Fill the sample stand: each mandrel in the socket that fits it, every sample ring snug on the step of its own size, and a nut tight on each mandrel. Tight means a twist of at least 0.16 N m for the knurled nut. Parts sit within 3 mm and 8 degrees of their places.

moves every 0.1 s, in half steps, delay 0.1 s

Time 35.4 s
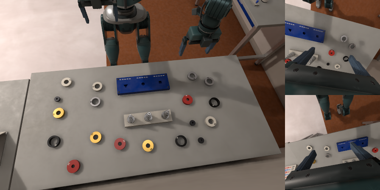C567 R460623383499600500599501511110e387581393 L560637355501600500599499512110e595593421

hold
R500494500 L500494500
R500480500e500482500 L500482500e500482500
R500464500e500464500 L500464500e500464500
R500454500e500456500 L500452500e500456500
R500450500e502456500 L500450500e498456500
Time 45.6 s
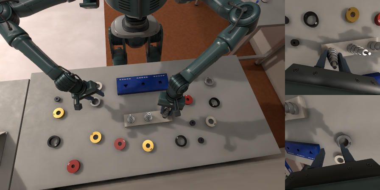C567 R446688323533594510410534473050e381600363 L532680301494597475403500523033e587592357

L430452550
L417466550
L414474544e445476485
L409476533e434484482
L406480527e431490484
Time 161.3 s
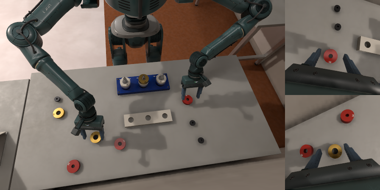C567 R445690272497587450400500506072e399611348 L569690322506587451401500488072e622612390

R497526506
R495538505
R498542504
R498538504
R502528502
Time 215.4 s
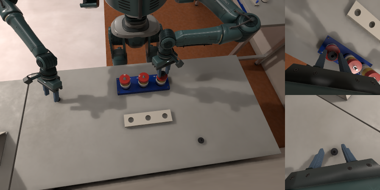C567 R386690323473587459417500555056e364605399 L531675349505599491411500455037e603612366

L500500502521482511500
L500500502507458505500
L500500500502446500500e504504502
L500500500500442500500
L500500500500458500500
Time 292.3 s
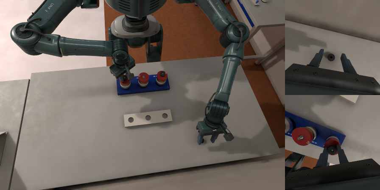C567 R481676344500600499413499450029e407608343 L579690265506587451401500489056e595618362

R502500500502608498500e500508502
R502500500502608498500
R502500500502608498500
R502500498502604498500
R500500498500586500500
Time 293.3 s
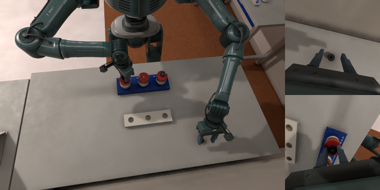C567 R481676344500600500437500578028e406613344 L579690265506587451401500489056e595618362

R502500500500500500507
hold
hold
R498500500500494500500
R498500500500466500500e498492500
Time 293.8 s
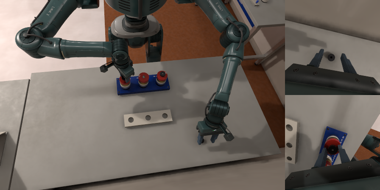C567 R481676344500600500437500577035e407613344 L579690265506587451401500489056e595618362

R500500500500436500500
R500500500498422500500
R500500500498418500500
R500500500500418500500e504486497
R500500500500424500500
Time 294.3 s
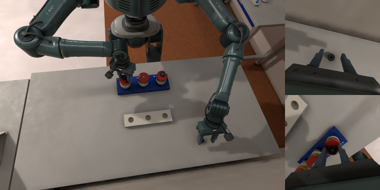C567 R481676344500600500403500525035e407610343 L579690265506587451401500489056e595618362

R500500500500454500500
R500500500500484500500
hold
R500500500500500500487
hold
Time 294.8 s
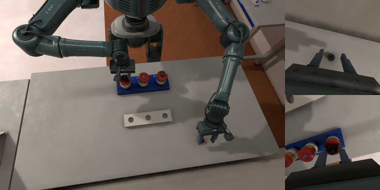C567 R481676344500600500400500496035e407609343 L579690265506587451401500489056e596618362

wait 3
R502500500500502500494
hold
hold
R502500500500516498500
R502500500500532498500
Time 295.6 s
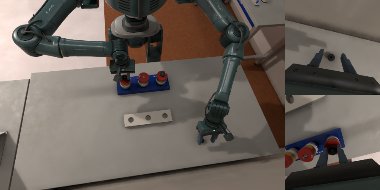C567 R481676344500600500400500500028e407610343 L579690265506587451401500489056e596618362

R502500500500546500500
R502500500500550500500
R502500500500534498500
R502500500500516498500
hold
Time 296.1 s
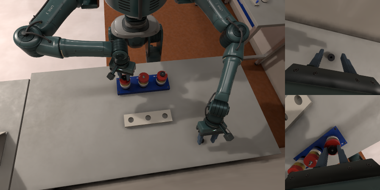C567 R481676344500600500404500529029e407611343 L579690265506587451401500489056e596618362

hold
R502500498500502500517 L500512504
L497526508
L497538510
R500498500 L497542506
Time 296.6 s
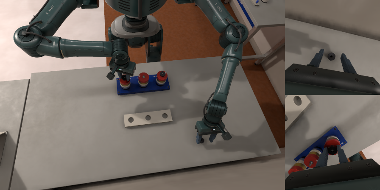C567 R481676344500600500405500530029e407611343 L579695267506587451401500489056e595621363

R500484500 L500538504
R500470500 L500528502500500500463
R500466500 L500514502
R500470500 L498504500
R498482500e498484500
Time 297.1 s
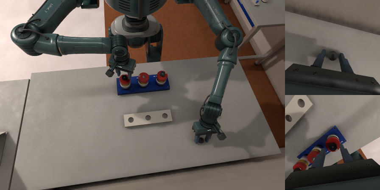C567 R481670344500600500405500531046e406608343 L579701267506587451401500489035e593624362

hold
R500500500
hold
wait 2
R484502486498498500500 L498480502
R463506471494498501500 L491460507
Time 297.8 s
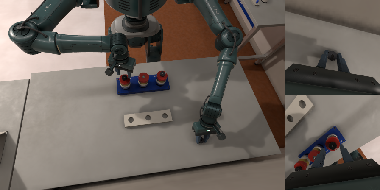C567 R480669344500600499405500531046e405606344 L578701267505587451401500489029e594623362

R441510457490498503500 L473442521
R426512445485496504500 L455436537
R417512438483494504500 L442434549
R413512433481494504500 L435440555
R411512433479494504500e446494550 L433442556
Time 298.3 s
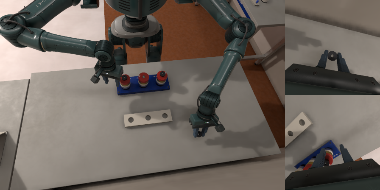C567 R462672330497599488404501527046e389606355 L568685276506587450401500489029e603613366

R411512433477494505500e450494550 L431444558
R412512431477494505500e454500551 L430448562
R412512431475492505500e460500550 L430454564
R412512431475492505500 L429462568500500500500
R413512433477494505500 L429468572e491478491
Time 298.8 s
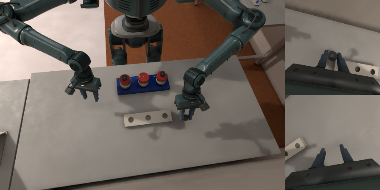C567 R437675311495594467402501520046e377606368 L549671293506587450401500489029e604606367

R417516438479494506500 L431474574
R424518443481496504500 L432478576
R447520457486496502500 L432484578
R471520476490496503500 L432492580
R489512491 L434496583
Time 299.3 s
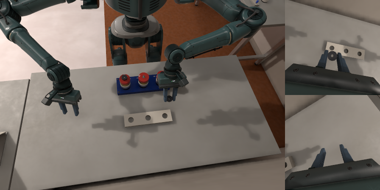C567 R418680297493588452401500515046e373608375 L531665314506586450401500489029e598604362

R498504498 L436498583e455500470
Re502496496 L438500583
L438502581
L440508579
L447516570
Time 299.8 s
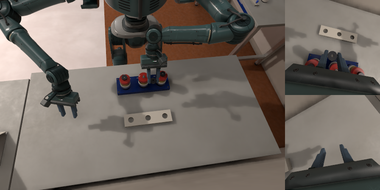C567 R417681296493587451401500514046e373608375 L513665337506586450401501489029e583606354

L464524546
L483528522502500502500
L495518507
hold
hold
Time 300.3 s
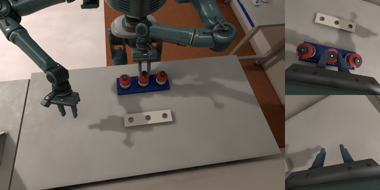C567 R417681296493587451401500514046e373608375 L507670345505587450401500489029e576611352

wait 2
L500500500
L498502500
L496504500
L498508502
L500510502
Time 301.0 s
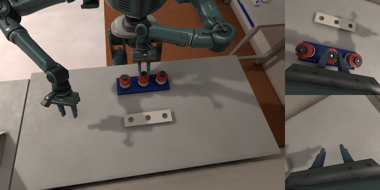C567 R417681296493587451401500514046e373608375 L506671346505587451401500489029e575611352

L500510500
L500510498
L500510500
L500510500
L500510500
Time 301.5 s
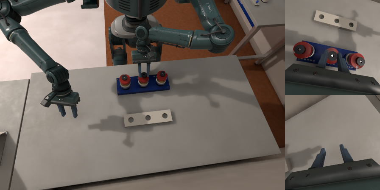C567 R417681296493587451401500514046e373608375 L506674346505587450401500489029e575613352

L500508500
hold
hold
L500500500
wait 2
R500500500
L500500500500500500510
L500500500500500500507
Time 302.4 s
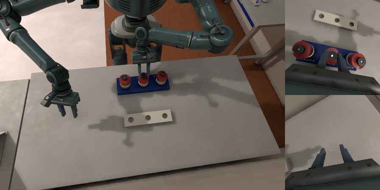C567 R417681296493587451401500514046e373608375 L506674346506587450401500489029e575613352

hold
hold
L500500500506500501500
L500500500518500502500
L502502502530500504500
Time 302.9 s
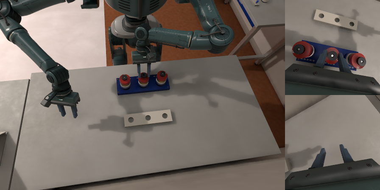C567 R417681296493587451401500514046e373608375 L506674346505588454401500489036e577613353

L502502502534500504500
L500502502534500504500
L500502502534500504500
L500502504534500504500
L500502504534500504500
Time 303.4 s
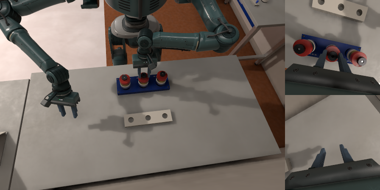C567 R417681296493587451401500514046e373608375 L506675346502599484401500488036e581614354

L500502502528486505500
L500500500516452504500
L500500500504426500500
L500500500500414500500
L500500500500426500500
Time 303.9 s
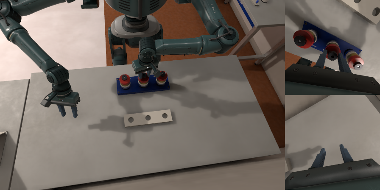C567 R417681296493587451401500514046e373608375 L506675347500600500413500450036e582618355

L500500500500460500500e498500500
hold
hold
L500500500500502500487
hold
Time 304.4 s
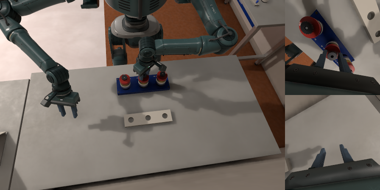C567 R417681296493587451401500514046e373608375 L506675347500600500429500430036e582618355

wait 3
L500500500500500500494
hold
hold
L500500500500546500500
L500500500500592500500
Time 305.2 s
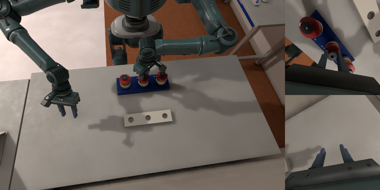C567 R417681296493587451401500514046e373608375 L506675347500600500420500440029e582618355

L500500502500608498500
L500502502498610498500
L502502502498610500500
L502502500500610500500
L502502500500610498500
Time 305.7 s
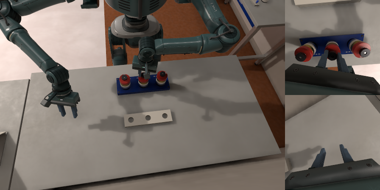C567 R417681296493587451401500514046e373608375 L506675347499600500408499538029e582614355

L502502500498610498500
L502502500498610500500
L504502500498610500500
L504502498498610500500
L502502498498610500500e500484498
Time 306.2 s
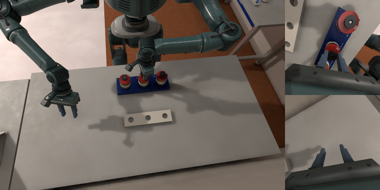C567 R417681296493587451401500514046e373608375 L506675347499600501487499599029e582611354

L502502498496610500500
L502502498496610500500
L502502496498610500500
L502502496498610500500
L500502496496610502500
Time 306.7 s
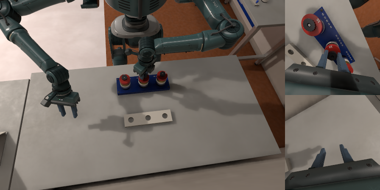C567 R417681296493587451401500514046e373607375 L506675347500600501579499561029e581608353

L500502496496610502500
L500502496498610502500
L498502496498610502500
L498502498498610502500
L498502498498610502500
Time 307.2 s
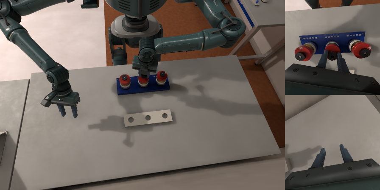C567 R417681296493587451401500514046e373607375 L506675347500600500593500462029e581606353

L498502498498610502500
L498502498498602502500
L498502498500564502500
L498502498500524502500
hold
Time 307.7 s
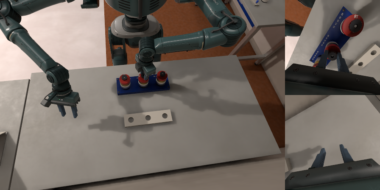C567 R417681296493587451401500514046e373607375 L506675347500600500547500412029e581604353

hold
L496502500500498500510
L496502500500498500508
hold
hold
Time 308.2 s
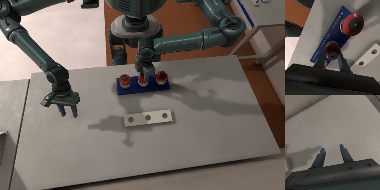C567 R417681296493587451401500514046e373608375 L506675347501600500546500411037e580605353

L500498500500492502500
L500500500500454502500e500494500
L500500500500412500500
L500498500502394498500
L500500500502392500500
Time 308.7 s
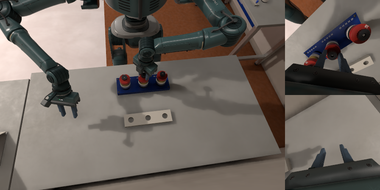C567 R417681296493587451401500515046e373608375 L506675347500600500586500449037e580604353

L502502500500390500500
L500500498500390500500
L500500498502390500500
L500500500502390500500
L500500500500390500500
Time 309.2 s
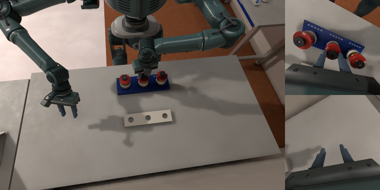C567 R417681296493587451401500514046e373608375 L506675347500600500592500539037e581607353

L500500500500390500500
L500500500502390500500
L500500500502390500500
L500500500500390500500
L500500500500390500500e502506502
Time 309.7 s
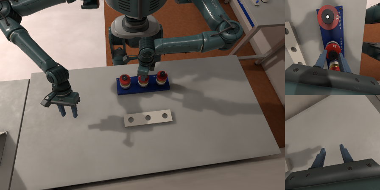C567 R417681296493587451401500514046e373608375 L506675347500600500502500600037e581610354

L502500500502390500500
L502500500502390500500
L500502500502392500500
L498500498500392500500
L500500500500390498500e500508500
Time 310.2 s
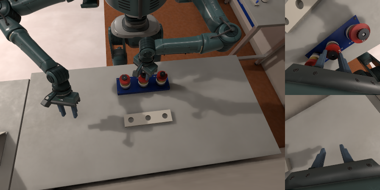C567 R417681296493587451401500514046e373607374 L506675347500600500415500553037e582614355

L500500502502390498500
L500500500502390500500
L500500498500390500500
L500500500500390500500
L500500500500398500500
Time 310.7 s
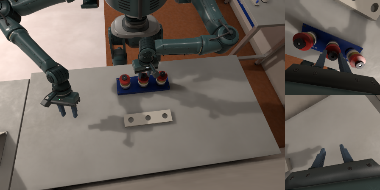C567 R417681296493587451401500514046e373607375 L506675347500600500412500453037e582618355

L502500500502436500500e498500500
hold
L500500500500498500500
L500500500500500500486
hold
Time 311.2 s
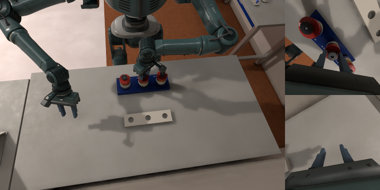C567 R417681296493587451401500514046e373608375 L506675347500600500428500430032e582618355

hold
hold
hold
L500500500500502500493
L500500500500500500504
hold
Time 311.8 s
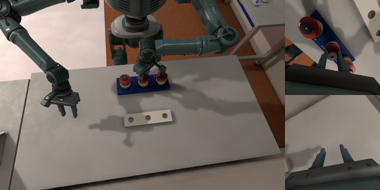C567 R417681296493587451401500514046e373608375 L506675347500600501428500430029e582618355

hold
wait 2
L500500500498548500500
L500500500498594500500
L500500500498608500500
L500500500498608500500
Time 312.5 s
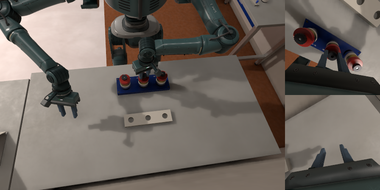C567 R417681296493587451401500514046e373608375 L506675347500600500402500478029e582616355

L500500500498610500500
L500500500498610500500
L502500500500610500500
L502502500498610500500
L502502500498610500500
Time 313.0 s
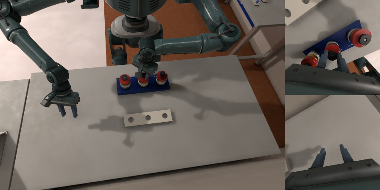C567 R417681296493587451401500514046e373608375 L506675347500600500432500573029e582612354

L502502500498606500500
L502502498498580500500
L502502498498552500500
L502502498498538500500
L502502498498536500500
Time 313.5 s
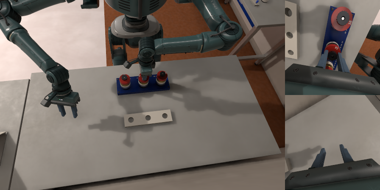C567 R417681296493587451401500514046e373608375 L506675347500600500493500600029e582611354

L502502498498536500500
L502502498498540500500
L502502498498566500500
L502502498498594500500
L502502496498608500500
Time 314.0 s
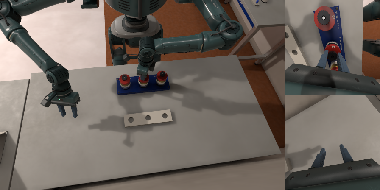C567 R417681296493587451401500514046e373608375 L506675347500600500548500587029e581609354

L502502496498610500500
L500502496498610500500
L500502498498610500500e496484498
L500502498498610502500
L500502498498610502500
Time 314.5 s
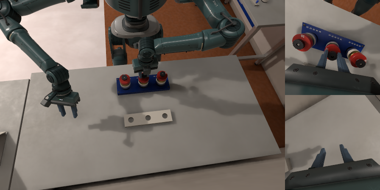C567 R417681296493587451401500514046e373607375 L506675347500600501600500502029e581606353

L498502498498610502500
L498502498498610502500
L498502498498610502500
L498502498498602502500
L498502498500564502500
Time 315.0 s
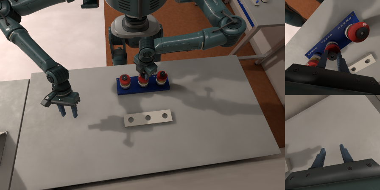C567 R417681296493587451401500514046e373608375 L506675347500600500554500416029e580604353

hold
L498500500500504500500
hold
L498500500500500500510
L498500500500498502507
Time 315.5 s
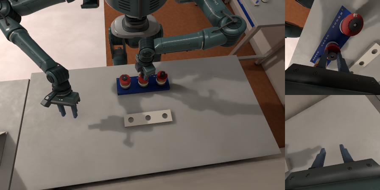C567 R417681296493587451401500514046e373608375 L506675347500600500545500411033e580604353

hold
L500502500500500500500
L500500500500494500500
L500500500500454500500
L500500500502412500500
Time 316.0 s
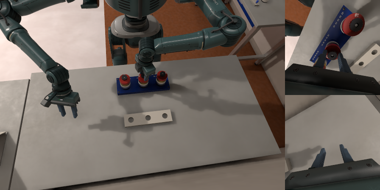C567 R417681296493587451401500514046e373607375 L506676347500600500558500419036e581604353

L500500500502394500500
L500500498502390498500e502504500
L500500500502390498500
L500500500500390500500
L500500500500390500500
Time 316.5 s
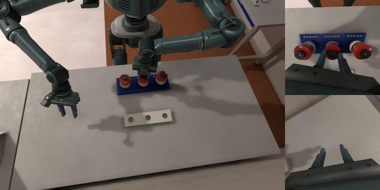C567 R417681296493587451401500514046e373607374 L506676347500600500600500508036e581607353

L500500500502390500500
L500502500502390500500e498502500
L500500500500390500500
L500500500500390500500
L502500500502390500500
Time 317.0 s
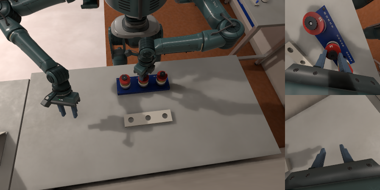C567 R417681296493587451401500514046e373608375 L506676347500600500544500590036e581608354

L502500498502390500500
L500500498500390498500
L500500500500390498500
L500500502502390500500
L500500500502390500500
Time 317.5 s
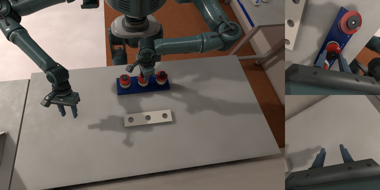C567 R417681296493587451401500514046e373608375 L506676347500600500444500583036e582612354

L500500500500390500500
L500500500500390500500
L500500500500390500500e502510502
L500500500502392500500
L500500500502392500500
